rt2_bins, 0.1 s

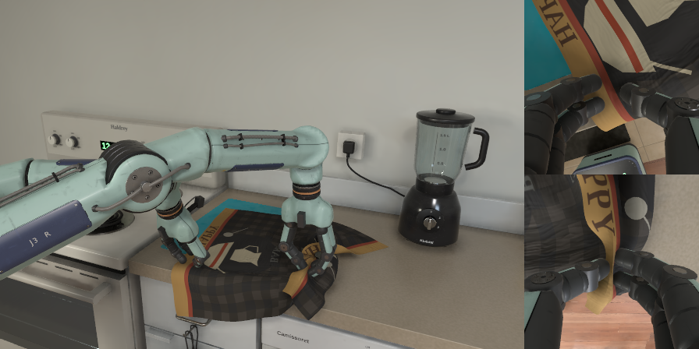R 681 -649 66, 6 -6 -100, 0 -100 6, 2, tips 0 -13 175, 15 11 177, -15 12 177. L 657 -351 32, 43 1 -90, -29 -94 -15, 19, tips 0 22 177, 15 -21 178, -15 -20 178. Camera -138 -862 569, 88 35 -32, 38 -93 1

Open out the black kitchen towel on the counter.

0 128 128 128 128 128 128 255 128 128 128 128 128 128 128 128 128 128 128 125 128 128 128 222 128 128 128 128 128 128 128 128 128
